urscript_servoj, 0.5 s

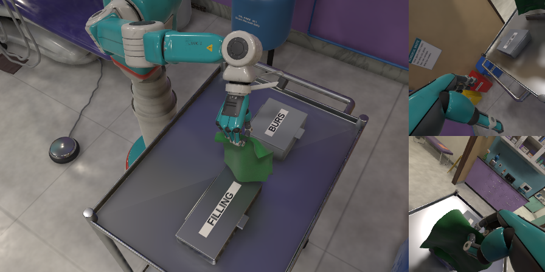R joints 129 24 -116 44 74 -92 104, 501 -271 974, 31 -4 -95, 5 -100 5, 0, tips 12 22 72, 13 31 73, 4 30 41, -7 29 37, -15 27 34. L joints 142 38 -77 113 100 -104 77, 300 72 1033, 0 0 -100, -100 0 0, 63, tips 10 8 81, 14 -69 82, 3 -70 83, -8 -70 80, -19 -69 68. Torso joints 211. Camera 672 -620 1524, -35 48 -81, 83 55 -4
servoj([2.2479, 0.4268, -2.0243, 0.7696, 1.2999, -1.6084, 1.8116]) # right
rq_move(255) # right
set_thumb([0.012, 0.022, 0.072]) # right
set_index([0.013, 0.031, 0.073]) # right
set_middle([0.004, 0.030, 0.041]) # right
set_ring([-0.007, 0.029, 0.037]) # right
set_little([-0.015, 0.027, 0.034]) # right
servoj([2.4726, 0.6606, -1.3368, 1.9726, 1.7513, -1.8089, 1.3414]) # left
rq_move(0) # left
set_thumb([0.010, 0.008, 0.081]) # left
set_index([0.014, -0.069, 0.082]) # left
set_middle([0.003, -0.070, 0.083]) # left
set_ring([-0.008, -0.070, 0.080]) # left
set_little([-0.019, -0.069, 0.068]) # left
set_torso([0.211])

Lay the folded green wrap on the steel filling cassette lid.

servoj([2.1578, 0.6165, -2.0350, 0.8497, 1.2270, -1.4518, 1.8042]) # right
set_thumb([0.013, 0.035, 0.065]) # right
set_index([0.016, 0.018, 0.061]) # right
set_ring([-0.007, 0.028, 0.037]) # right
set_little([-0.014, 0.027, 0.034]) # right
